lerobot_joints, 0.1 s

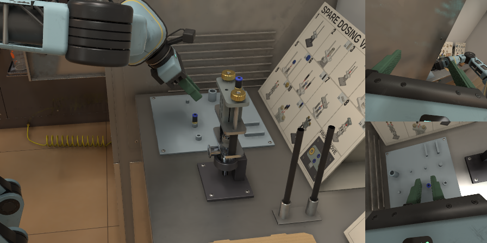R joints 111 39 -113 108 -137 69 98, 574 -213 102, 61 -15 -78, -22 -98 1, 22. L joints 64 117 -4 142 -40 17 1, 332 212 546, 70 -70 -14, -70 -71 7, 110. Torso joints 467. Base. Camera 210 -1063 646, 30 77 -56, 93 -35 2
{"right_j1.pos": 110.8, "right_j2.pos": 38.7, "right_j3.pos": -113.4, "right_j4.pos": 107.5, "right_j5.pos": -137.3, "right_j6.pos": 69.1, "right_j7.pos": 97.5, "right_grip.pos": 20, "left_j1.pos": 64.4, "left_j2.pos": 116.9, "left_j3.pos": -4.4, "left_j4.pos": 142.3, "left_j5.pos": -40.2, "left_j6.pos": 17.1, "left_j7.pos": 0.9, "left_grip.pos": 100, "t1.pos": 467.0, "forward.pos": 0.0, "left.pos": 0.0, "turn_left.pos": 0.0}

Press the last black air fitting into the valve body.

{"right_j1.pos": 108.0, "right_j2.pos": 37.8, "right_j3.pos": -114.7, "right_j4.pos": 105.8, "right_j5.pos": -140.8, "right_j6.pos": 67.3, "right_j7.pos": 99.6, "right_grip.pos": 20, "left_j1.pos": 64.9, "left_j2.pos": 116.8, "left_j3.pos": -4.3, "left_j4.pos": 142.2, "left_j5.pos": -40.0, "left_j6.pos": 17.4, "left_j7.pos": 1.0, "left_grip.pos": 100, "t1.pos": 465.9, "forward.pos": 0.1, "left.pos": 0.0, "turn_left.pos": 0.0}
